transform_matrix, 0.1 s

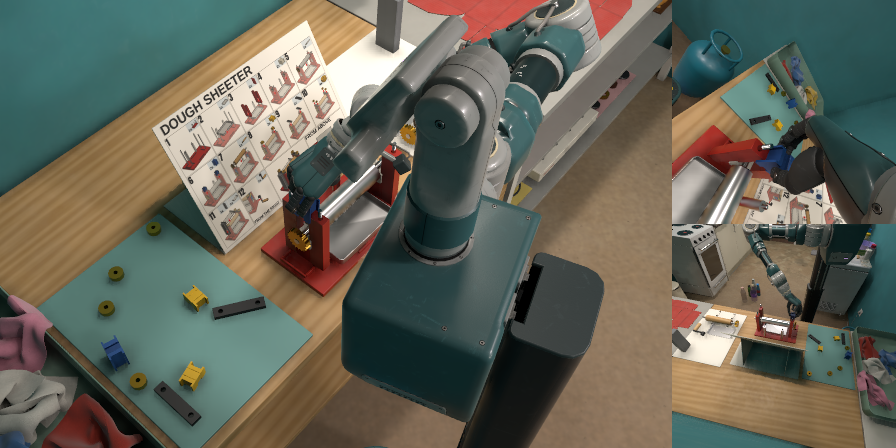R 349 -277 187, 34 -6 -94, 27 96 4, 23, tips 16 27 124, 23 64 125, 7 64 125, -10 43 56, -22 42 51. Base. Camera -39 460 1220, 25 -55 -80, -91 -41 0
matrix: -0.901 0.266 0.344 0.349 0.261 0.963 -0.061 -0.277 -0.347 0.035 -0.937 0.187; gripper: 0.023; thumb: 0.016 0.027 0.124; index: 0.023 0.064 0.125; middle: 0.007 0.064 0.125; ring: -0.010 0.043 0.056; little: -0.022 0.042 0.051
base: 0.000 0.000 0.000

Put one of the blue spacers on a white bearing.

matrix: -0.901 0.266 0.343 0.350 0.261 0.963 -0.061 -0.278 -0.347 0.035 -0.937 0.184; gripper: 0.008; thumb: 0.017 0.043 0.120; index: 0.022 0.055 0.123; middle: 0.006 0.057 0.122; ring: -0.010 0.043 0.055; little: -0.021 0.041 0.051
